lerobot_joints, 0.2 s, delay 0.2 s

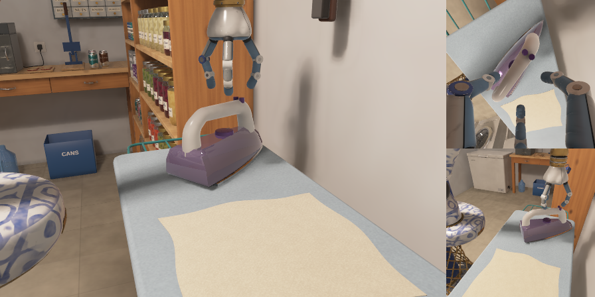R joints -3 31 13 74 -7 76 70, 575 108 1064, 0 0 -100, 59 -81 -1, 78, tips 0 -47 147, 40 23 146, -40 23 146. Torso joints 532. Camera 313 -623 1195, 30 90 -33, 95 -32 -3
{"j1.pos": -3.3, "j2.pos": 31.3, "j3.pos": 13.2, "j4.pos": 74.0, "j5.pos": -6.7, "j6.pos": 75.6, "j7.pos": 70.1, "grip.pos": 55, "thumb_x.pos": 0.0, "thumb_y.pos": -47.3, "thumb_z.pos": 146.7, "index_x.pos": 40.5, "index_y.pos": 23.4, "index_z.pos": 146.4, "middle_x.pos": -40.5, "middle_y.pos": 23.4, "middle_z.pos": 146.4, "t1.pos": 532.4}

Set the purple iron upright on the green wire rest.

{"j1.pos": -3.8, "j2.pos": 31.7, "j3.pos": 13.0, "j4.pos": 73.6, "j5.pos": -6.7, "j6.pos": 75.4, "j7.pos": 71.6, "grip.pos": 55, "thumb_x.pos": 0.0, "thumb_y.pos": -47.2, "thumb_z.pos": 146.8, "index_x.pos": 41.0, "index_y.pos": 23.3, "index_z.pos": 146.4, "middle_x.pos": -41.0, "middle_y.pos": 23.3, "middle_z.pos": 146.4, "t1.pos": 532.5}
